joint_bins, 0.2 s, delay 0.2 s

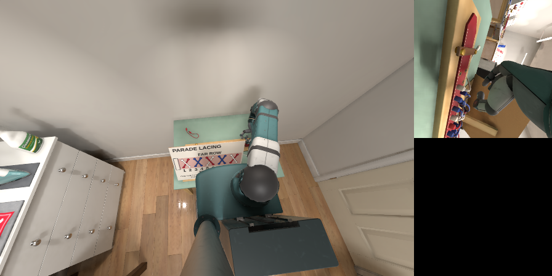R joints 24 93 52 103 110, 403 -127 78, -37 79 -49, -91 -41 3, 9, tips 17 30 106, 18 64 108, 6 43 73. Torso joints 833. Base. Head -6 63. Camera 3 167 965, 45 -4 -89, -10 -100 0

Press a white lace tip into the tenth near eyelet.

135 104 173 82 174 23 128 128 128 128 128 128 128 128 128 128 128 128 128 128 128
